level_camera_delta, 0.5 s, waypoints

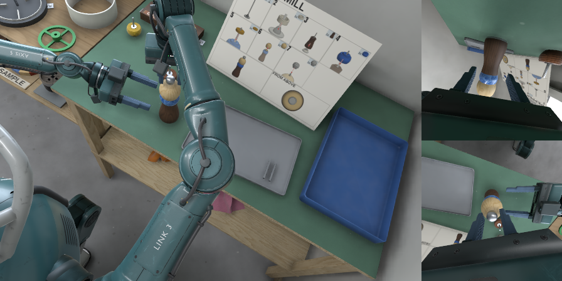R -12 585 460, 0 100 0, -100 0 -2, 35. L -68 680 471, 96 24 -17, 17 0 99, 66. Base. Camera 762, 13 88 45, 99 -15 0

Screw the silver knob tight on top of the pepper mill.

L557516487
